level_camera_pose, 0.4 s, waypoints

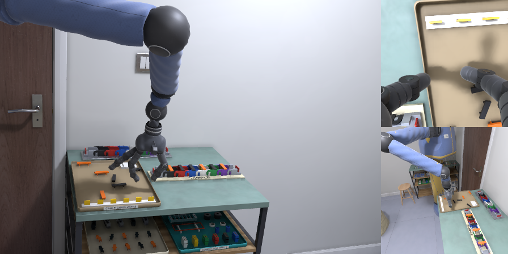R -107 639 1451, -9 99 9, -98 -7 -19, 89, tips 0 -32 176, 15 33 178, -15 126 155. Base. Camera 717, 3 29 96, 100 -10 0
R473660613491599509402493481089t500500500i500500500m500500500 B500500500

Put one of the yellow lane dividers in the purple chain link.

R471661592492599512401491507090
